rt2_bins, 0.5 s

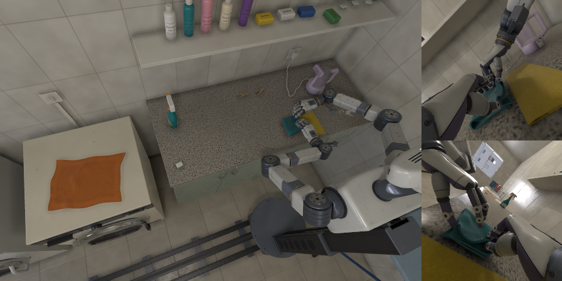R 597 -145 37, 1 43 -90, 2 90 43, 1, tips 16 37 126, 22 53 127, 4 51 126, -13 47 122, -28 48 110. L 503 -133 34, 56 -3 -83, -83 4 -56, 43, tips 25 -38 125, 21 -99 126, 4 -93 126, -12 -94 122, -28 -95 107. Base. Camera 123 729 1196, 37 -23 -90, -34 -94 10

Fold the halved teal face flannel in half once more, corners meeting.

0 128 128 128 128 128 128 255 128 128 128 128 128 128 128 128 128 128 128 128 128 128 128 121 129 125 128 128 128 142 128 128 128 128 128 128 128 128 128 128 128 128 128 128 128 128 128 128
